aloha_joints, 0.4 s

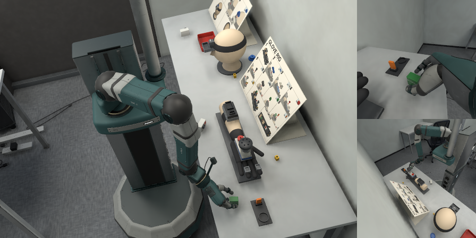R joints -41 71 116 -61 57, 419 366 36, 0 68 -74, 100 -1 0, 28, tips 15 17 124, 15 76 125, 6 44 75. Torso joints 758. Base. Camera 1042 199 1383, -63 2 -78, 18 97 -13
[-0.724, 1.239, 2.025, -1.061, 0.994, 0.29, 0.015, 0.017, 0.124, 0.015, 0.076, 0.125, 0.006, 0.044, 0.075, 0.758, 0.000, 0.000, 0.000]

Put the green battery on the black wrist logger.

[-0.724, 1.276, 1.996, -1.070, 0.994, 0.29, 0.015, 0.017, 0.124, 0.015, 0.076, 0.125, 0.006, 0.044, 0.075, 0.758, 0.000, 0.000, 0.000]
